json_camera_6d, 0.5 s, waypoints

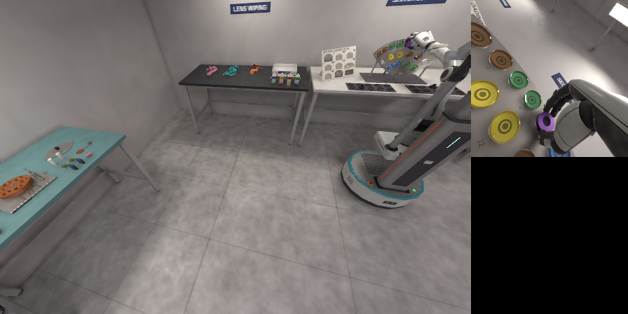R 1687 -1100 1522, 26 -38 89, -47 -85 -23, 42, tips 21 34 176, 34 97 178, 9 97 177, -14 58 83, -30 58 75. Base. Camera 1618, -6 -68 -73
{"arm": {"position": [1.687, -1.100, 1.522], "rotation": [-0.843, 0.363, 0.397, -0.473, -0.851, -0.226], "gripper": 0.042, "thumb": [0.021, 0.034, 0.176], "index": [0.034, 0.097, 0.178], "middle": [0.009, 0.097, 0.177], "ring": [-0.014, 0.058, 0.083], "little": [-0.030, 0.058, 0.075]}, "base": [0.000, 0.000, 0.000]}

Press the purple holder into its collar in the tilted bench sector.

{"arm": {"position": [1.689, -1.101, 1.524], "rotation": [-0.841, 0.364, 0.400, -0.476, -0.849, -0.229], "gripper": 0.042, "thumb": [0.021, 0.032, 0.176], "index": [0.034, 0.098, 0.178], "middle": [0.009, 0.097, 0.177], "ring": [-0.014, 0.059, 0.080], "little": [-0.030, 0.059, 0.072]}, "base": [0.000, 0.000, 0.000]}
